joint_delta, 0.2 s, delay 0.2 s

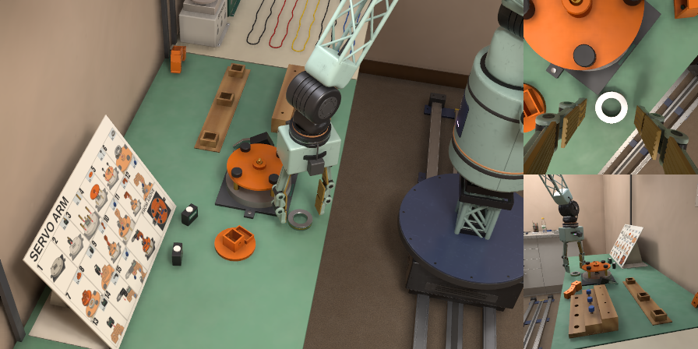R joints -50 43 103 -1 35 111, 530 591 51, 0 -1 -100, -87 -50 0, 84. Torso joints 55. Base. Camera 426 1780 1339, 12 -70 -71, -98 -20 4

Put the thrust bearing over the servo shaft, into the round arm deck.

R501500504504493496500
